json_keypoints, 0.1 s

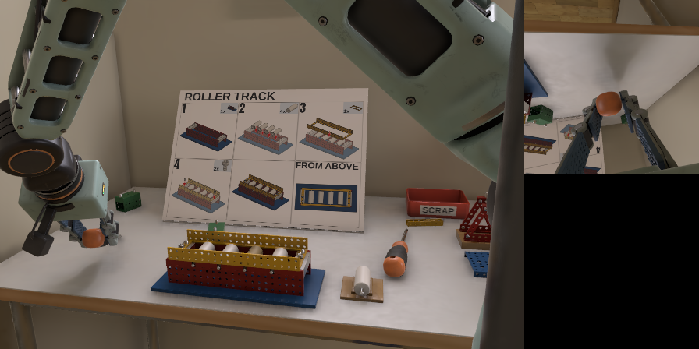R 528 398 68, 71 -9 -70, 11 99 -1, 31. Base. Camera -208 274 347, 95 -19 -26, -21 -98 -3
{"arm": {"points": [443.4, 408.6, 152.6, 525.4, 372.9, 68.6, 531.2, 423.9, 68.2]}, "base": [0.0, 0.0, 0.000]}

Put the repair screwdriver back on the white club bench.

{"arm": {"points": [437.7, 409.2, 128.4, 519.5, 378.2, 43.6, 524.2, 419.6, 43.3]}, "base": [0.1, -0.1, 0.000]}
